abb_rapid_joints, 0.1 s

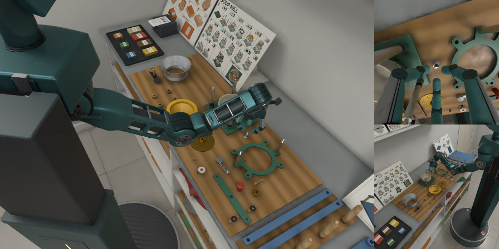R joints 67 45 72 33 -93 131, 348 -489 73, 0 0 -100, -99 16 0, 27, tips 0 -25 152, 18 10 151, -17 10 151. Torso joints 595. Base. Camera -348 -338 864, 65 8 -76, 13 -99 0
MoveAbsJ [67.5,45.5,71.8,33.3,-92.8,130.6], vmax, fine, tool0;
g_MoveTo 26.8;
Set_thumb [0.0,-24.7,151.8];
Set_index [17.7,10.2,151.4];
Set_middle [-17.3,10.0,151.3];
Set_torso [594.6];
Set_base [0.0,0.0,0.0];

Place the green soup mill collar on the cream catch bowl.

MoveAbsJ [67.5,44.8,70.7,33.3,-91.5,129.5], vmax, fine, tool0;
g_MoveTo 29.5;
Set_thumb [0.0,-23.6,152.6];
Set_index [21.1,11.5,152.5];
Set_middle [-20.6,12.1,152.5];
